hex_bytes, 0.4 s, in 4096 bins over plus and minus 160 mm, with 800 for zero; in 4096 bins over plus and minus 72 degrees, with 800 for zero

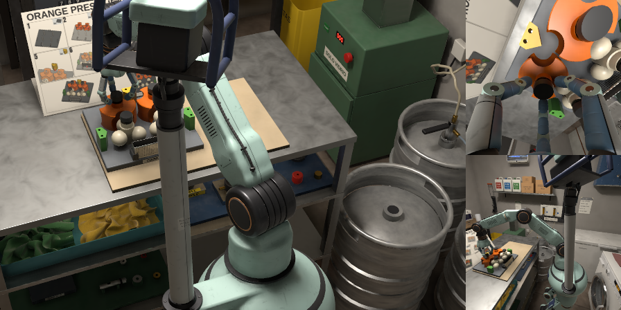R -265 1322 1626, 0 100 0, 43 0 -90, 43, tips 0 -29 147, 26 15 147, -26 15 147. Base. Camera 1444, 3 69 73, 100 -4 0

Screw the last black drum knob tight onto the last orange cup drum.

800800800800800800E048008558017C87DE80183F7E0801800800800
